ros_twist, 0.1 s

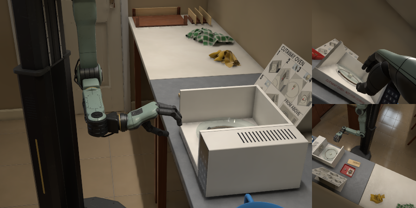R 441 -117 82, 73 34 -59, 54 26 80, 50, tips 19 22 148, 27 91 149, 5 91 149, -17 92 146. Base. Camera 756 -1355 821, -25 85 -45, 96 29 0

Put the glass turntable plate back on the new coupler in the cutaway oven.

twist: {linear: {x: -0.108, y: -0.048, z: 0.056}, angular: {x: -0.03, y: 0.06, z: -0.04}}
gripper: {position: 0.059}
thumb: {thumb_x: 0.000, thumb_y: 0.000, thumb_z: 0.000}
index: {index_x: 0.000, index_y: 0.000, index_z: 0.000}
middle: {middle_x: 0.000, middle_y: 0.000, middle_z: 0.000}
ring: {ring_x: 0.000, ring_y: 0.000, ring_z: 0.000}
cmd_vel: {linear: {x: 0.000, y: 0.000}, angular: {z: 0.00}}
